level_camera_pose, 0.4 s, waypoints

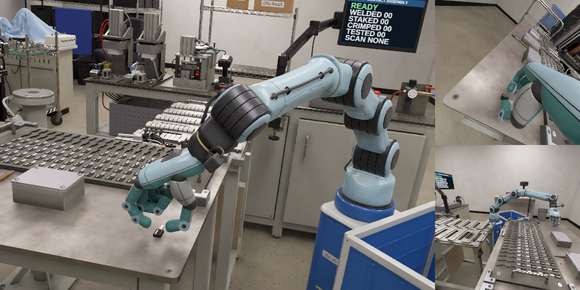R -72 394 660, 0 100 1, -98 0 18, 13, tips 21 34 128, 21 78 130, 7 52 89, -12 48 79, -25 46 71. Camera 1268, 3 32 95, 100 -9 0
R482599415500600501402500518013t500500500i500500500m500500500r500500500l500500500

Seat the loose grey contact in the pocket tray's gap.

R482602415500600500402500518013
